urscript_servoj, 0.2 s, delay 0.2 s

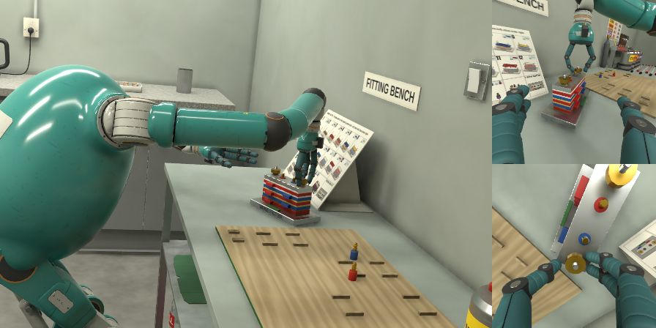R joints 107 52 -58 68 84 -101 7, 636 -208 128, 0 0 -100, 86 51 0, 36, tips 0 -27 146, 12 25 146, -12 26 147. L joints 72 65 -59 111 15 4 144, 556 10 129, 42 -90 -9, -91 -42 0, 126, tips 0 75 145, 12 -74 147, -12 -74 147. Torso joints 369. Base. Camera -487 -1551 583, 55 80 -24, 84 -54 11
servoj([1.8624, 0.9157, -1.0193, 1.1811, 1.4691, -1.7606, 0.1276]) # right
rq_move(183) # right
set_thumb([0.000, -0.027, 0.146]) # right
set_index([0.012, 0.025, 0.146]) # right
set_middle([-0.012, 0.026, 0.147]) # right
servoj([1.2648, 1.1291, -1.0276, 1.9349, 0.2603, 0.0742, 2.5113]) # left
rq_move(0) # left
set_thumb([0.000, 0.075, 0.145]) # left
set_index([0.012, -0.074, 0.147]) # left
set_middle([-0.012, -0.074, 0.147]) # left
set_torso([0.369])
set_base([0.000, 0.000, 0.0000])

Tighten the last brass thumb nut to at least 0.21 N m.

servoj([1.8630, 0.9160, -1.0176, 1.1803, 1.4704, -1.7618, 0.0770]) # right
rq_move(201) # right
set_thumb([0.000, -0.021, 0.145]) # right
set_index([0.012, 0.021, 0.146]) # right
set_middle([-0.012, 0.021, 0.147]) # right
